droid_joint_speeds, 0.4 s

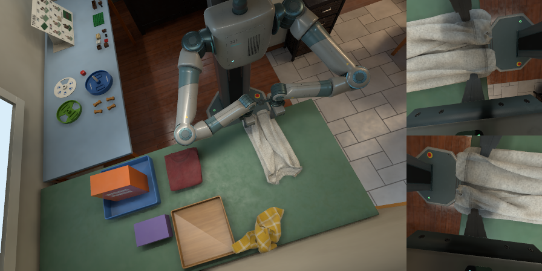R joints 73 28 -100 133 66 -88 16, 379 -80 16, 1 0 -100, 100 2 1, 0. L joints 69 28 -97 133 65 -91 17, 378 81 16, 1 0 -100, -100 -2 -1, 0. Torso joints 691. Base. Camera 898 -292 1244, -40 -4 -91, 27 95 -16

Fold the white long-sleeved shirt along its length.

[0.17, 0.00, 0.15, 0.11, 0.26, -0.09, 0.07, 0.89, 0.17, -0.01, 0.16, 0.10, 0.30, -0.09, 0.06, 0.89, 0.001, 0.000, 0.000, 0.000]
